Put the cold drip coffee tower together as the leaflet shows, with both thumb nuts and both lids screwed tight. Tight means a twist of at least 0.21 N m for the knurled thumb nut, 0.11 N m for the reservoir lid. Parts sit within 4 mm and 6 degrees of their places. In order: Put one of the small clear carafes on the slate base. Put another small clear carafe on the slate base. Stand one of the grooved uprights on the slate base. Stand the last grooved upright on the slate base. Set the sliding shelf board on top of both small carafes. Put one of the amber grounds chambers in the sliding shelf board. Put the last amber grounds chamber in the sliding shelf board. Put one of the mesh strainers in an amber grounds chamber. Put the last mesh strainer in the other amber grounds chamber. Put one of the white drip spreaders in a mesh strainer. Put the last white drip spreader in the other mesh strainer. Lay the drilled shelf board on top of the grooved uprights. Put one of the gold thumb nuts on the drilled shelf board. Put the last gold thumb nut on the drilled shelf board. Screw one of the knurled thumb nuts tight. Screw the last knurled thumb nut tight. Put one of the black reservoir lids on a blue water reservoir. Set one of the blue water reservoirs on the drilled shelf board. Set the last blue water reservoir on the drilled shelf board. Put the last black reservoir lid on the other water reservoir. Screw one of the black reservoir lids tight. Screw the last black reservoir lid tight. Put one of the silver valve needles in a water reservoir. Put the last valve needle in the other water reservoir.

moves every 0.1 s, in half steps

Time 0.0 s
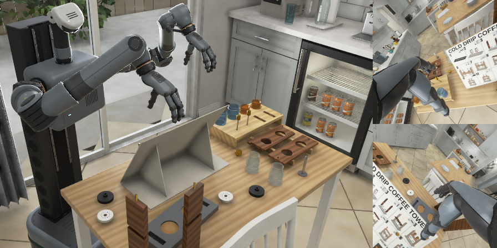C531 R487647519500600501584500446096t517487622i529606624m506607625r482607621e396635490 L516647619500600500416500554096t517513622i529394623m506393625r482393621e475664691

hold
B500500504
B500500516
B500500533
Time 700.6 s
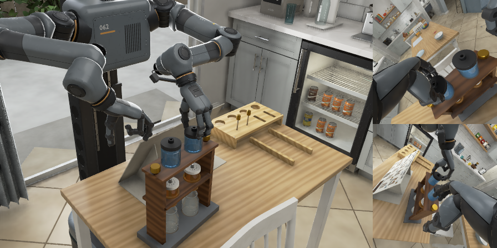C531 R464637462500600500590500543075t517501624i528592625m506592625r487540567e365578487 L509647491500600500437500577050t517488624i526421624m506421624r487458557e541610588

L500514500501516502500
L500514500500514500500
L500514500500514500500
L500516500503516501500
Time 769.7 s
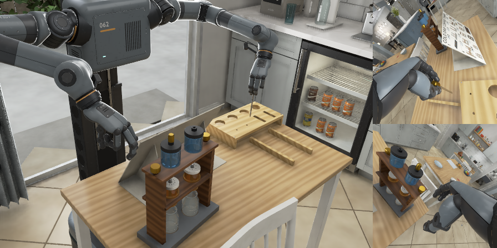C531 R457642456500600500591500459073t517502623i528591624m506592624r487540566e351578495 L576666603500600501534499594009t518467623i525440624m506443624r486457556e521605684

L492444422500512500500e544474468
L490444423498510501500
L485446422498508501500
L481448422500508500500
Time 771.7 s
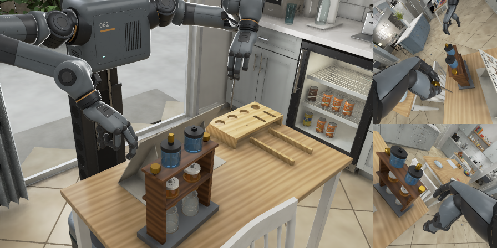C531 R457642456500600500591500459073t517502623i528591624m506592624r487540566e351578495 L540614522500600501530499595009t517467623i525441624m506444625r486457556e551599629

L453456427497494499500
L450460431497494499500
L446470432498494501500
L441482436498494501500
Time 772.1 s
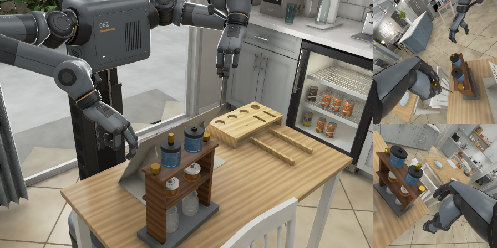C531 R457642456500600500591500459073t517502623i528591624m506592624r487540566e351578495 L529607507500600501525499597008t517467623i525441624m506444625r486457556e551597611

L440494445
L441500453500496500500
L446506460e487494458
L452508466497498499500m500510495
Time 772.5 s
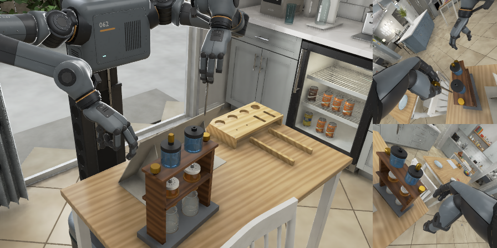C531 R457642456500600500591500459073t517502623i528591624m506592624r487540566e351578495 L517607497500600501523499597008t517467623i525441624m506444624r486457556e548595599

L458506472497498499500
L465508478
L476512485
L484516491
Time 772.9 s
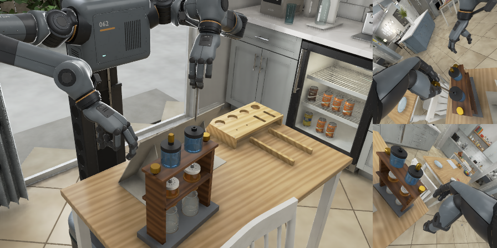C531 R457642456500600500591500459073t517502623i528591624m506592624r487540566e351578495 L510610492501600501522499598008t517467623i525441624m506444624r486457556e546596593

L492518496
L500514500498498501500
hold
L500502500500500500500
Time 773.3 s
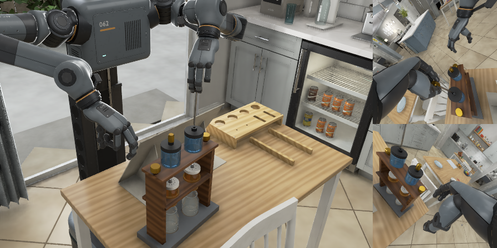C531 R457642456500600500591500459073t517502623i528591624m506592624r487540566e351578495 L510612492500600500521500598008t517467623i525441624m506444624r486457556e546597593

hold
hold
hold
hold
L501502502502500499500
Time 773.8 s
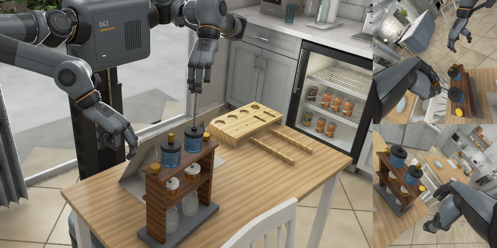C531 R457642456500600500591500459073t517502623i528591624m506592624r487540566e351578495 L510612492501600500522500598008t517467623i525441624m506444624r486457556e546597593

L500504500
L497506497502500499500
L497506497
L500508500
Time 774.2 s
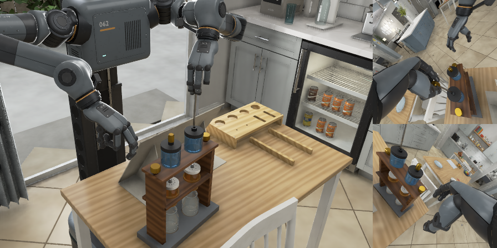C531 R457642456500600500591500459073t517502623i528591624m506592624r487540566e351578495 L510613492501600502522498598008t517467623i525441624m506444624r486457556e545597592

L501510502
L501510502
L501510502
L500510500
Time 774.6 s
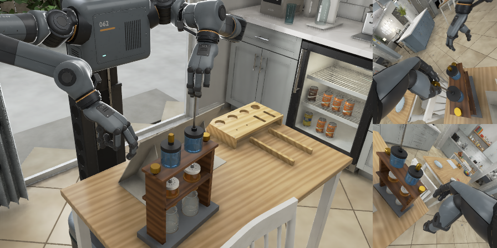C531 R457642456500600500591500459073t517502623i528591624m506592624r487540566e351578495 L510616492501600502522498598008t517467623i525441624m506444624r486457556e545599593

L500510500
L500510500
L500510500
L500510500
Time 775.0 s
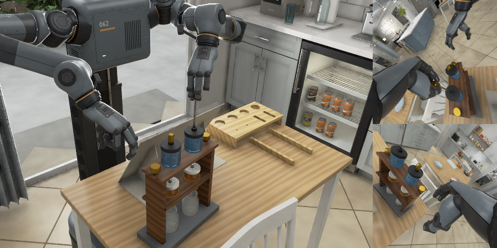C531 R457642456500600500591500459073t517502623i528591624m506592624r487540566e351578495 L510618492501600502522498598008t517467623i525441624m506444624r486457556e545600593

L500510500
L501510502
L499512503t499486496i500506498m500511494
L499512503
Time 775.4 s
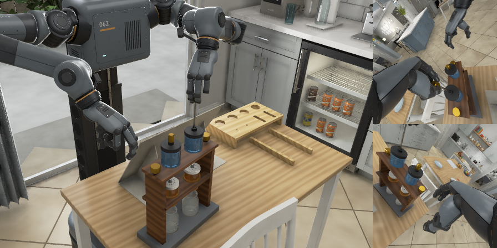C531 R457642456500600500591500459073t517502623i528591624m506592624r487540566e351578495 L510620492501600502522498598008t517468623i525441624m506444624r486457556e545601594

L500510500502500499500
L500510500
L500510500
L501510502
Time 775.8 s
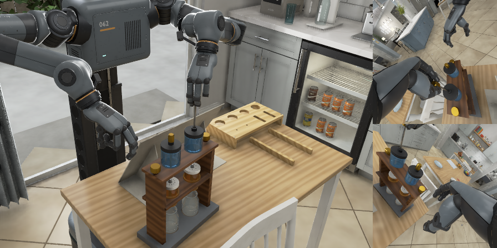C531 R457642456500600500591500459073t517502623i528591624m506592624r487540566e351578495 L510623492501600503522497598009t516468624i525441624m506444624r486457556e545602594

L500510500
L500510500
L500510500
L500512500
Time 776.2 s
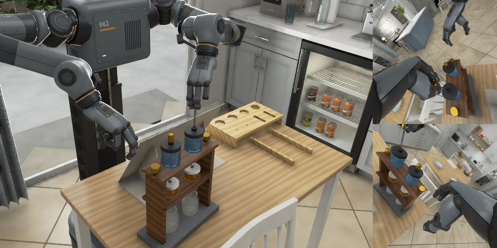C531 R457642456500600500591500459073t517502623i528591624m506592624r487540566e351578495 L510625492501600503522497598009t516468624i525441624m506444624r486457556e545603595

L501512502
L501510502
L501510502
L500510500
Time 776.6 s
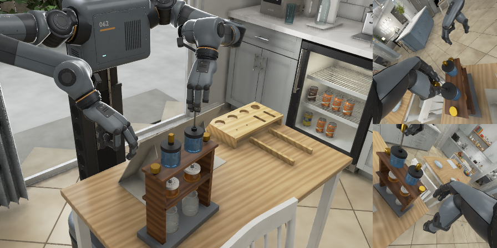C531 R457642456500600500591500459073t517502623i528591624m506592624r487540566e351578495 L510628492501600502522497598009t516468624i525441624m506444624r486457556e545604595

L500510500t501485496i500505499
L500510500
L501510502
L501510502
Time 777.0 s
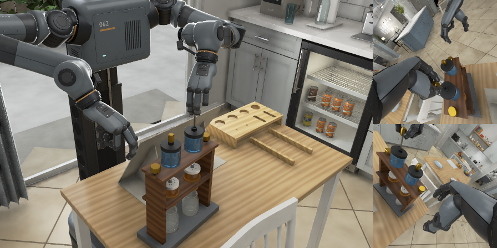C531 R457642456500600500591500459073t517502623i528591624m506592624r487540566e351578495 L510630492501600503522497598008t517468624i525441624m506444624r486457556e545605596

L501512502
L500512500
L500510500
L500510500
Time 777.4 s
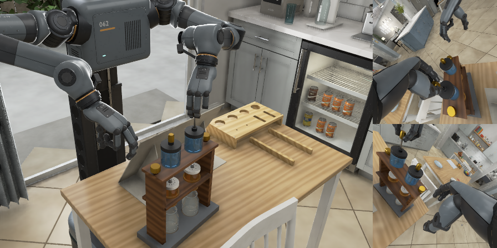C531 R457642456500600500591500459073t517502623i528591624m506592624r487540566e351578495 L510633492501600502522497598008t517468624i525441624m506444624r486457556e545607596

L500512500
L500512500
L500512500
L500510500
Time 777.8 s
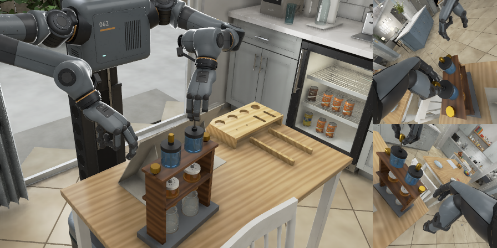C531 R457642456500600500591500459073t517502623i528591624m506592624r487540566e351578495 L510635492501600503522497598008t517468624i525441624m506444624r486457556e545608596

L500510500
L500510500
L500510500
L500510500
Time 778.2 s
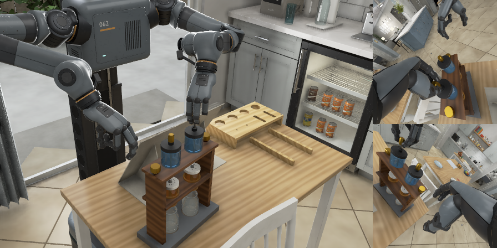C531 R457642456500600500591500459073t517502623i528591624m506592624r487540566e351578495 L510638492501600503522497598008t517468624i525441624m506444624r486457556e545609597

L500510500
L500510500
L500510500
L501510502e503498503
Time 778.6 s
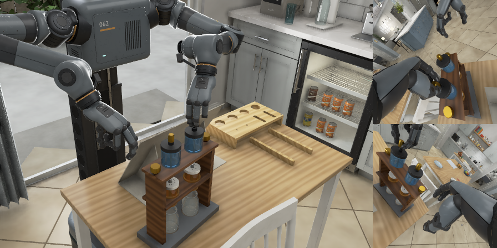C531 R457642456500600500591500459073t517502623i528591624m506592624r487540566e351578495 L510640492501600503522497598008t517468624i525441624m506444624r486457556e544610597

L501510502
L501508502
L500506500
L500504500
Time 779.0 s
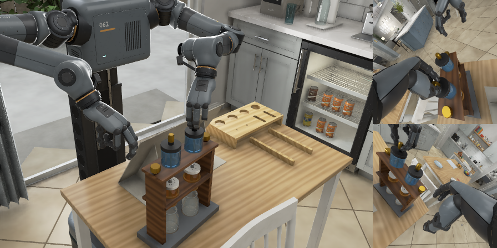C531 R457642456500600500591500459073t517502623i528591624m506592624r487540566e351578495 L510642492501600502522497598008t517468624i525441624m506444624r486457556e545610597

L500504500
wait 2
Lt500489497i500504499m500508496
Lt500496499i500501500m500503499
Lt500501500i500499500m500499500
Lt500501500i500499500
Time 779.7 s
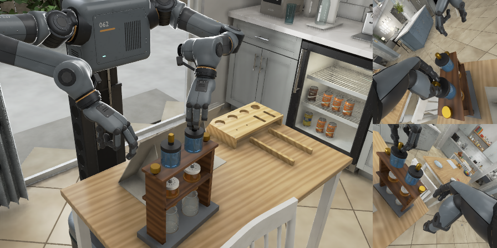C531 R457642456500600500591500459073t517502623i528591624m506592624r487540566e351578495 L510642492501600502522497598010t517469624i525440625m506443624r486457556e545610597

Lt500502500i500498500m500498500
Lt500502500i500498500m500498500
Lt500505500i501494500m500492500r500501502
Lt500509500i501489500m500485500r500501505
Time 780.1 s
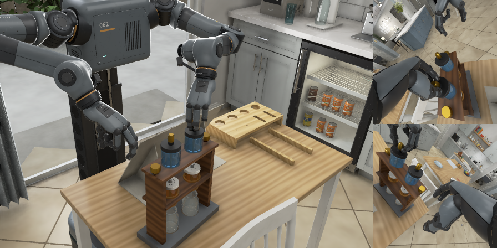C531 R457642456500600500591500459073t517502623i528591624m506592624r487540566e351578495 L510642492501600503522497598017t517472624i525437625m506440624r486458557e545610597

L500500500t500513499i501485500m500482500r500502506
Lt500516499i502483500m500482500r500502506
Lt500517500i502483500m500483500r500501505
Lt500518500i502483500m500483500r500500504
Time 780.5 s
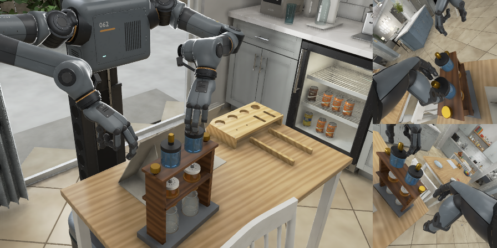C531 R457642456500600500591500459073t517502623i528591624m506592624r487540566e351578495 L510642492501600503522497598055t517489624i527417625m506417624r487460564e545610597

Lt500516500i501486500m500483500
Lt500517498i501486500m500483500
Lt500513498i501490499m500487500
Li501493499
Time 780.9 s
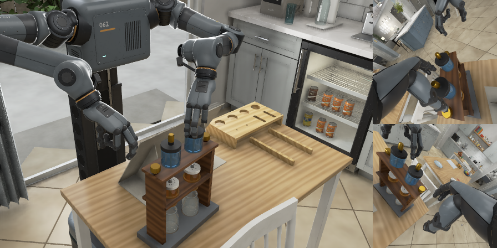C531 R457642456500600500591500459073t517502623i528591624m506592624r487540566e351578495 L510642492501600503522497598096t517510623i529397625m506396625r487460566e545610597

Li500496499
hold
hold
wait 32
L501492502
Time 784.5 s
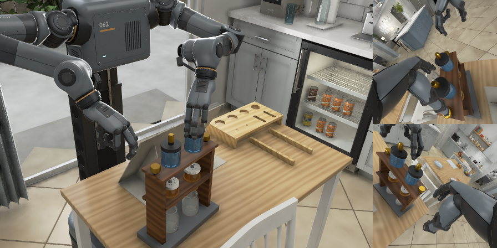C531 R457642456500600500591500459073t517502623i528591624m506592624r487540566e351578495 L510642492501600503522497598096t517513622i529395624m506393625r487460566e545610597

L501482502498500501500
L501468502
L503460503498500501500
L512454511498502501500
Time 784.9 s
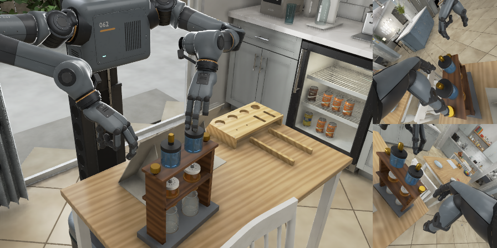C531 R457642456500600500591500459073t517502623i528591624m506592624r487540566e351578495 L511635492501600501522499598096t517513622i529395624m506393625r487460566e545608598

L522456522498504501500
L545472537498508501500
L562490550500510500500
L569498558501510502500
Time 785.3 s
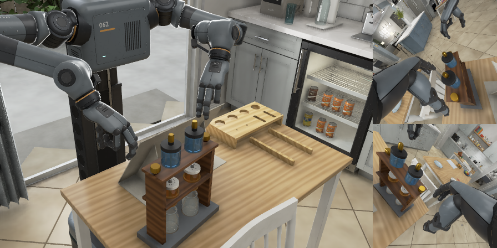C531 R457642456500600500591500459073t517502623i528591624m506592624r487540566e351578495 L521630501501600500528500596096t517513622i529395624m506393625r487460566e548606606

L567498559501512502500
L567498557502512499500
L568498555502512499500
L570498554502510499500
